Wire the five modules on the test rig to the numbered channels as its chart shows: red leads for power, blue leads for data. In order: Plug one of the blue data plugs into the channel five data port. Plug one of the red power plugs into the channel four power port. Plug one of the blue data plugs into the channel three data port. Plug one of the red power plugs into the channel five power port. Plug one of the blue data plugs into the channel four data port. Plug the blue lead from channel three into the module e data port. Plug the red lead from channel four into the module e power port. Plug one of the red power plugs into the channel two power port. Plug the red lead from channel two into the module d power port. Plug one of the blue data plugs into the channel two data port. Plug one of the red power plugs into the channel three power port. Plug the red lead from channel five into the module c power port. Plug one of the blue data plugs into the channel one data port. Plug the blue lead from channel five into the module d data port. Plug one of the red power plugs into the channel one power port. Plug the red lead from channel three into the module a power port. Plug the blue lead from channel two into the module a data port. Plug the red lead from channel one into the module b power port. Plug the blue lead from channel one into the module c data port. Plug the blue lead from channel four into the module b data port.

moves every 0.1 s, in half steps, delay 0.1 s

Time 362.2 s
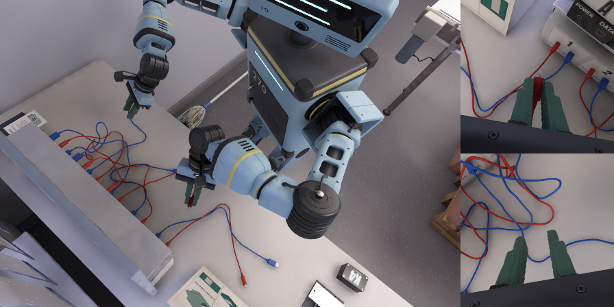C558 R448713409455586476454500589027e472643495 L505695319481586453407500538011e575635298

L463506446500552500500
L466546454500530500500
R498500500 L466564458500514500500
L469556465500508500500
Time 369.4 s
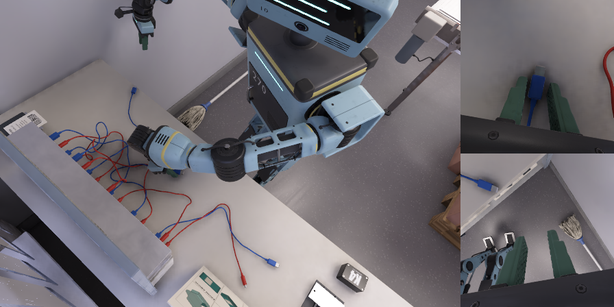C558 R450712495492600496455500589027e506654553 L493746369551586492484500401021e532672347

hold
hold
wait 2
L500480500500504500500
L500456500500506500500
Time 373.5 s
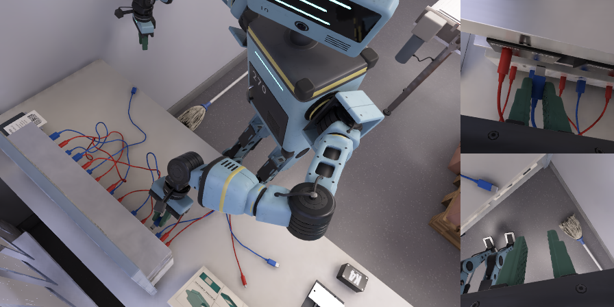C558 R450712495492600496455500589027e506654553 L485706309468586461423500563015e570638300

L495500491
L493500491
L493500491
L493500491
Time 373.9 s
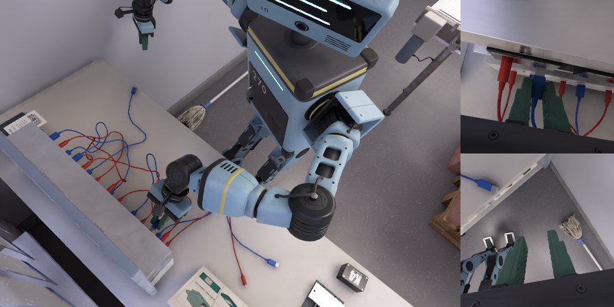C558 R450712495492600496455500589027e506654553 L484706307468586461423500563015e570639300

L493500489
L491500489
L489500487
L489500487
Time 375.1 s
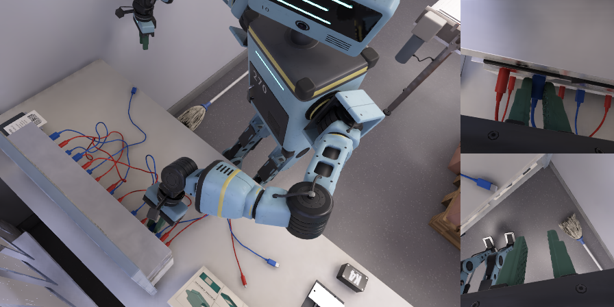C558 R450712495492600496455500589027e506654553 L482706305469587461423501564015e569639300

L496502496
hold
hold
L496502496500500502500
L498500498
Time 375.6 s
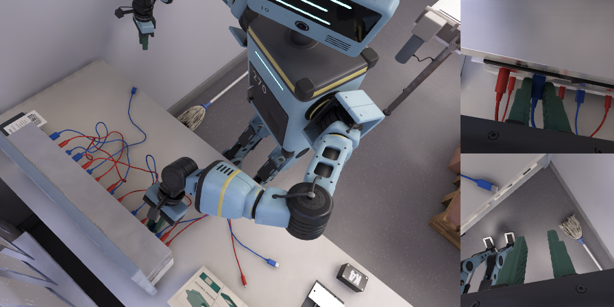C558 R450712495492600496455500589027e506654553 L482706305468586461423500564015e569639300

L500500500500500502512
hold
hold
hold
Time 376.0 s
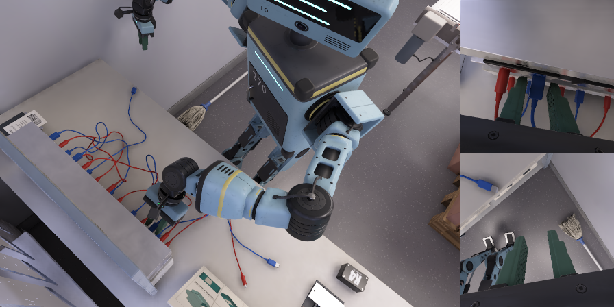C558 R450712495492600496455500589027e506654553 L482706305468586461423500563027e570639300

L502498502
L509486509
L520472516
L543466516500492500500
L567474509500482498500
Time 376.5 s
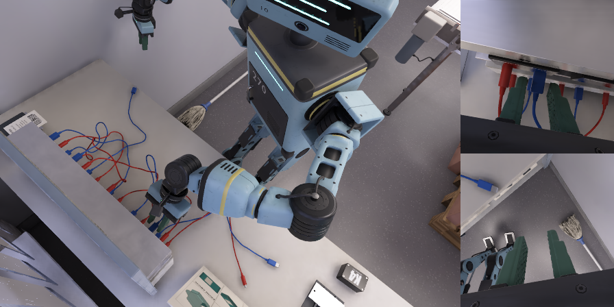C558 R450712495492600496455500589027e507654553 L486702307468586460422500563027e573637299

L586502485500472498500
L594530461500466500500
L600546450500462500500e561518472
L600546448502460500500e563518476
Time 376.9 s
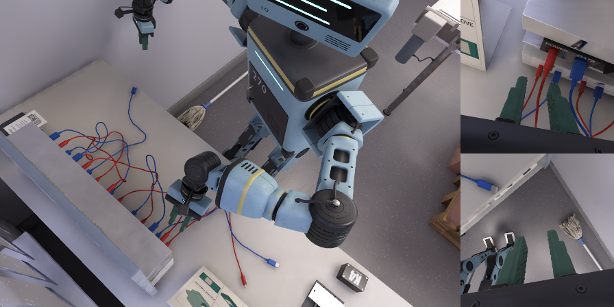C558 R450712495492600496455500589027e506654553 L504704303477586454411500545027e585638294

L598544449502460500500
L598544449500462498500
L598548449500462498500
L598544447500462500500
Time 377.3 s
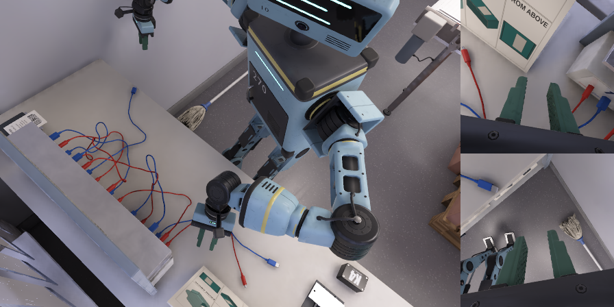C558 R450712495492600496455500589027e506654553 L525714292491586450402499517027e600644289

L600544450500462500500
L595544451500462500500
L583550456500462500500
L568554465500466500500
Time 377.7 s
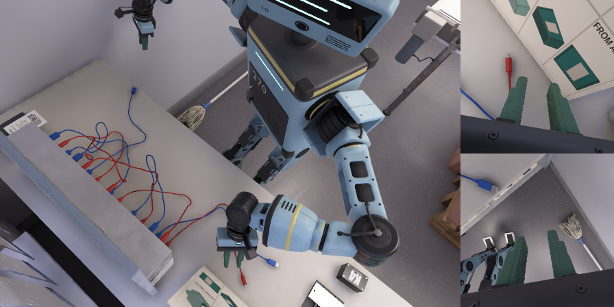C558 R450712495492600496455500589027e507654553 L546723281505587450401499489027e614651288

L540552480500474500500
L515544493500482498500
L500524500
L498508500500498500500
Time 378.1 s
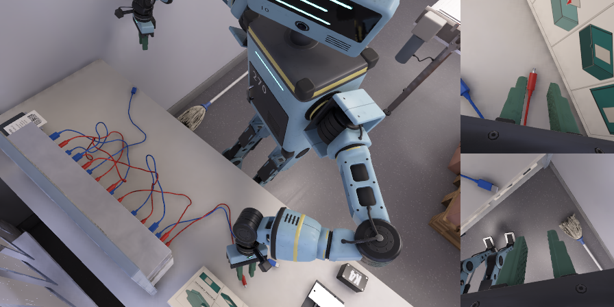C558 R450712495492600496455500589027e507654553 L554733278513587452404499472027e614653288

hold
hold
L502514496500500500497
L507530491500500498495
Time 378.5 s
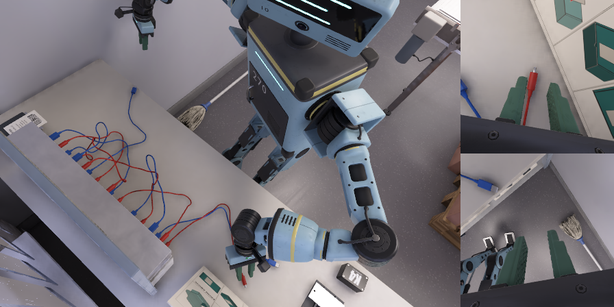C558 R450712495492600496455500589027e506654553 L554734277513586452404499471025e614654288

L507542491
L505542492498500500500e494522499
L504538496e496522500
L502530498e494522501
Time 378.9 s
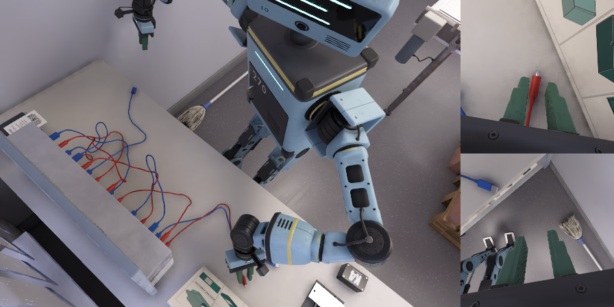C558 R450712495492600496455500589027e506654553 L555743276515586451404500471022e612658288

L498514500
hold
hold
L500500500500500500478
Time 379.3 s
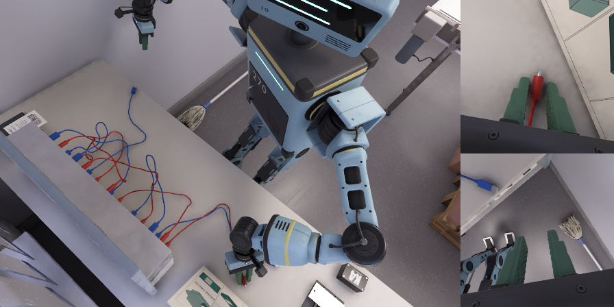C558 R450712495492600496455500589027e506654553 L555746275514586451404500471022e612659288

hold
hold
hold
hold
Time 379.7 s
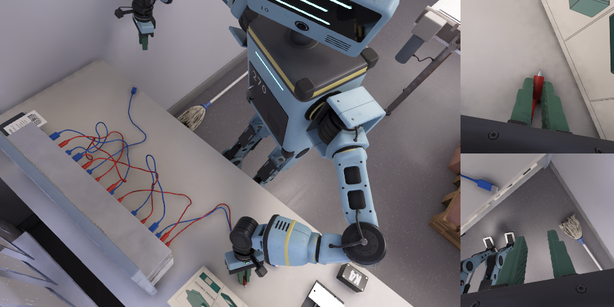C558 R450712495492600496455500589027e506654553 L555746275514586451404500471011e612659288

hold
L500480500
L500456500
L500428500
L494412503500502500500
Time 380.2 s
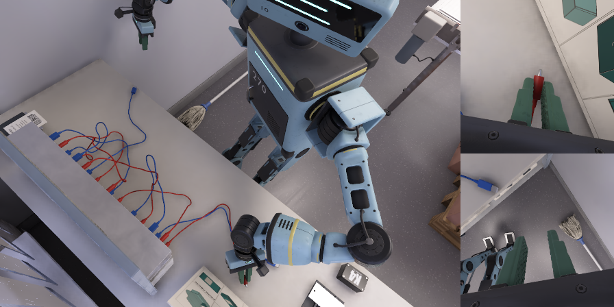C558 R450712495492600496455500589027e506654553 L555737275514586451404499471011e615657288

L467414527500512500500
L439430550500522498500
L419444564500528498500e432472499
L413452570500530500500
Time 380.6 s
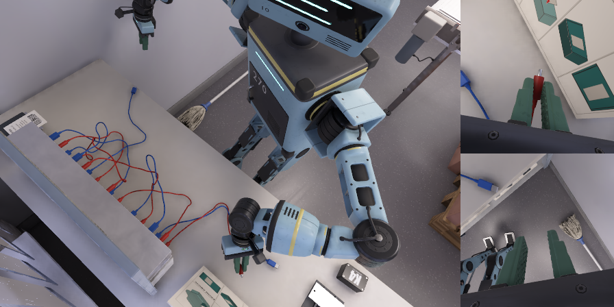C558 R450712495492600496455500589027e506654553 L544721285507586450401500485011e609652288

L415456570500532500500
L413456570502532500500
L409456567502532500500
L409456563500534500500
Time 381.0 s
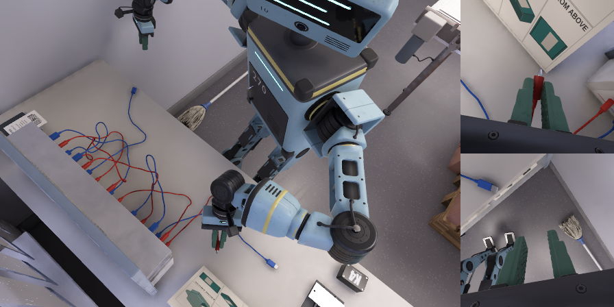C558 R450712495492600496455500589027e506654553 L525711299496586450400500509011e592647290

L407456561500534500500e425472527
L405456561502534500500e429468531
L405456561502534500500
L406458559500536502500
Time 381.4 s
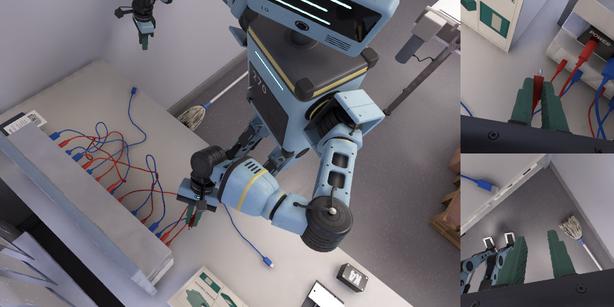C558 R450712495492600496455500589027e506654553 L504702313483587453406500534011e576641297

L406458559500536502500
L406458559500534502500
L412476555500526500500
L419502546502520500500
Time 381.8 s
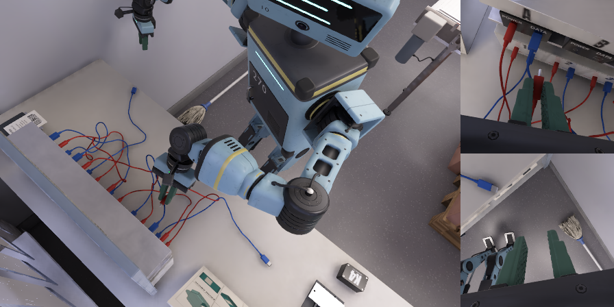C558 R450712495492600496455500589027e506654553 L484694325473587458416500555011e562638305

L438536514502514500500
L460558480500508502500
L475558467500506502500
L481538472500506502500
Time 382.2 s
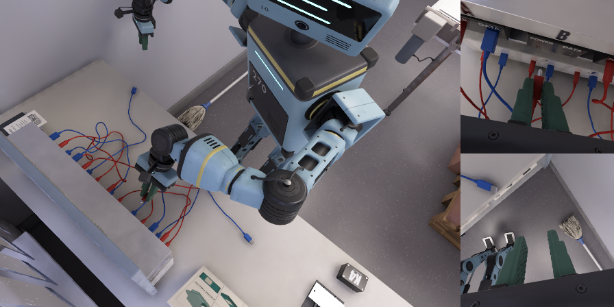C558 R450712495492600496455500589027e506654553 L474704324469587461421500561011e557644309

L489518485
L498508496500502500500
hold
hold
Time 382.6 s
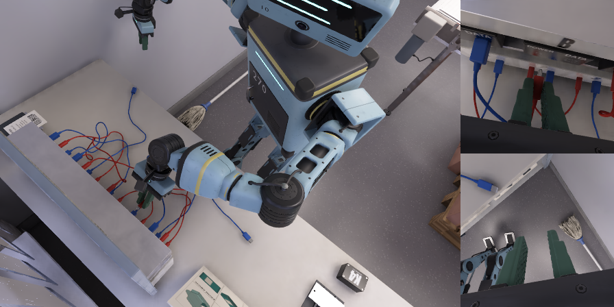C558 R450712495492600496455500589027e506654553 L473706322468587461422500563011e557645308

L500500498
L499498494
L497498490
L497498490
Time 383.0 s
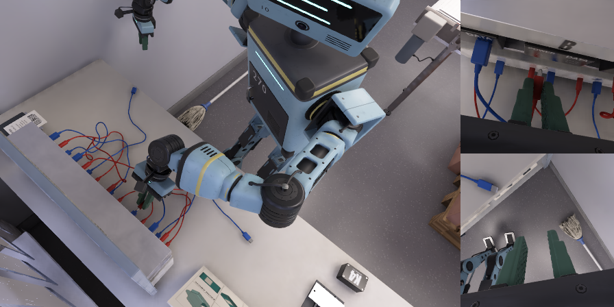C558 R450712495492600496455500589027e506654553 L472706321468587461422500563011e557645308

L497500490
L497500488
L497500488
L497498490
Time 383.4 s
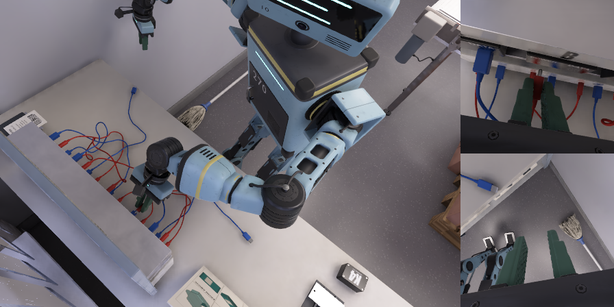C558 R450712495492600496455500589027e506654553 L472706318469587461422500563011e558646308

L495500491
L493500491
L491500491
L491500491
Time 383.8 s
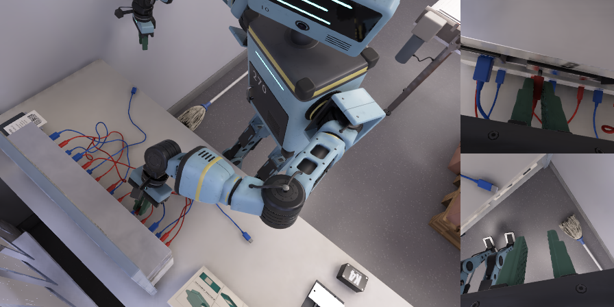C558 R450712495492600496455500589027e506654553 L470706317469587462423500563011e557646308

L491498487
L489498485
L488500483
L486500480498500504500
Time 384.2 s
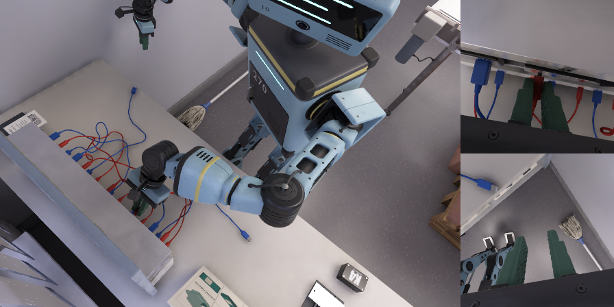C558 R450712495492600496455500589027e507654553 L470706316470588463423500563011e557646308

L484500478
L482500476
hold
L498502498498500502500
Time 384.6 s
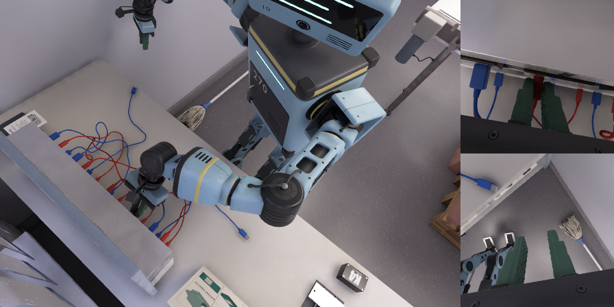C558 R450712495492600496455500589027e507654553 L469706316469588463423500563011e556647309

L498500496
hold
hold
L496500496
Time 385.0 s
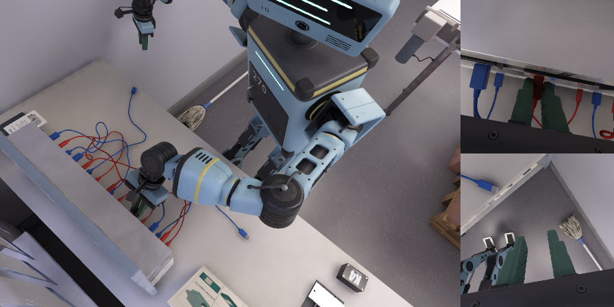C558 R450712495492600496455500589027e506654553 L469706316469587463423500564011e557646308

hold
L498500496498500502500
L500500498
L500498498498500502515
L502498500
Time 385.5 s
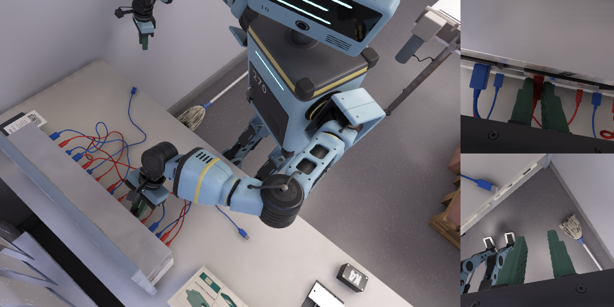C558 R450712495492600496455500589027e506654553 L469706316468587462423500564011e557646308

hold
hold
L502496502
L509484511
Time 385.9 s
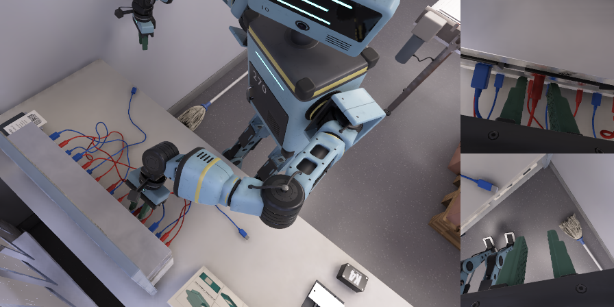C558 R450712495492600496455500589027e506654553 L470706316468587462423500564026e557646308

L516466520
L523442528
L535436528500494500500
L561454514500478500500
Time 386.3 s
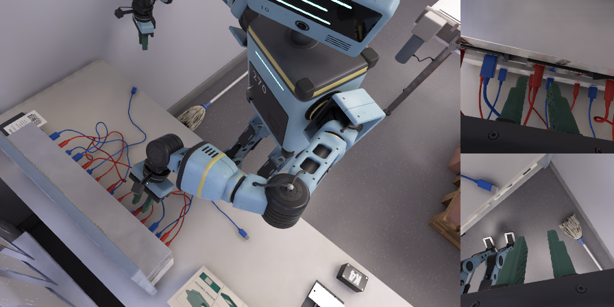C558 R450712495492600496455500589027e507654553 L474696320468586461423499563026e560640307

L585488498500460500500
L600516490500450500500
L606534488500446500500
L610544489500446500500
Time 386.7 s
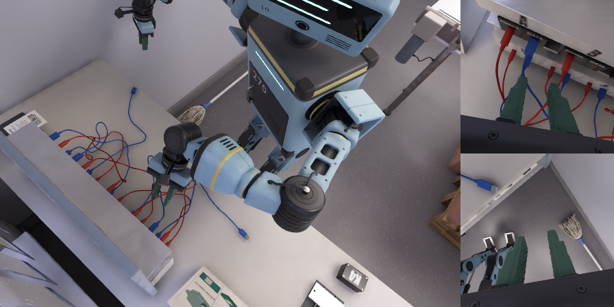C558 R450712495492600496455500589027e506654553 L492695320480586454408499538026e567640302

L610544489500446498500e532514479
L610544489500446498500
L607544491500444498500
L607546491500444498500e536520478
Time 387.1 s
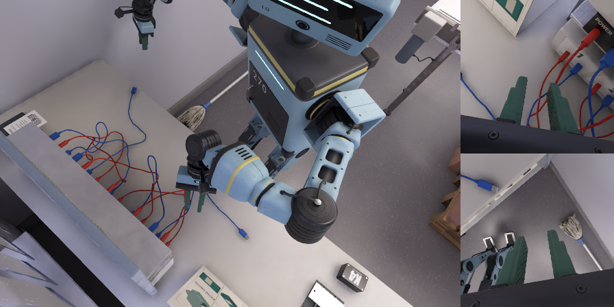C558 R450712495492600496455500589027e506653553 L515704318499586450400498499026e575644297

L609542491500446500500e542504480
L609540491500446500500e548506479
L603542490500446500500e552518479
L595552491500450498500
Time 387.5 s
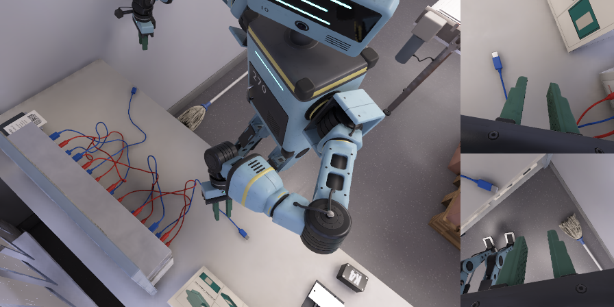C558 R450712495492600496455500589027e506654553 L538713317518587453408498460026e585646292

L577558492500456498500
L549570495500466498500
L520570498500476500500
L506558501500484500500
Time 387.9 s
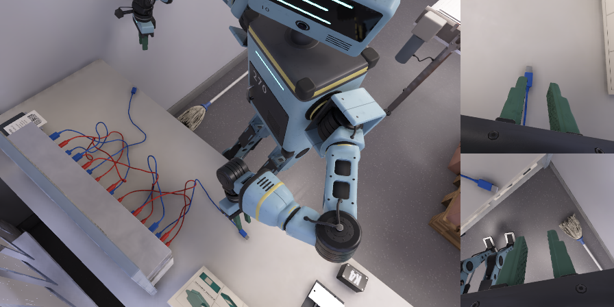C558 R450712495492600496455500589027e506654553 L552727315532586461424498435026e590654290

L500540500500492500500
L500520500
hold
hold
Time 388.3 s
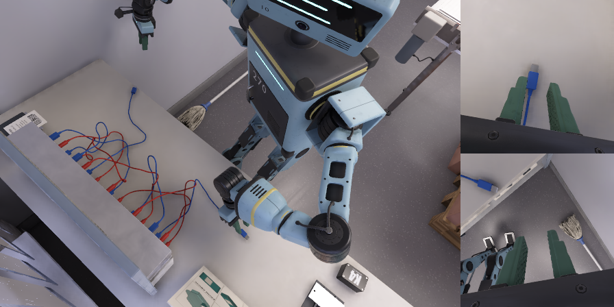C558 R450712495492600496455500589027e506654553 L553734315534586462428498431026e589657291

hold
L504514496498496498500
L511530493499496494500
L513542493499496494500
